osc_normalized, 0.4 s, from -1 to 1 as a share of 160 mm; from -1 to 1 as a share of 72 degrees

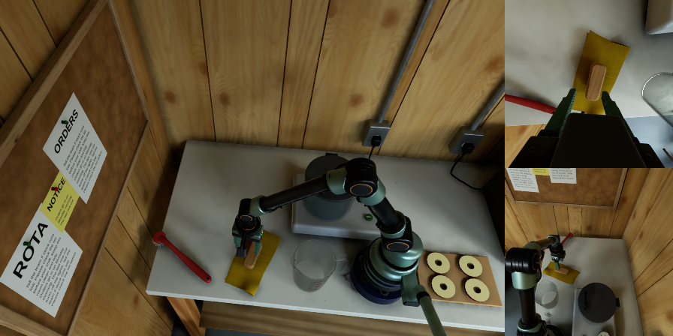R 416 -15 86, 0 0 -100, -98 18 0, 50. Camera 365 428 1112, 5 -59 -81, -99 -10 1

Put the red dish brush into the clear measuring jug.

[0.480, 0.212, 0.034, 0.003, 0.006, 0.490, -0.25]
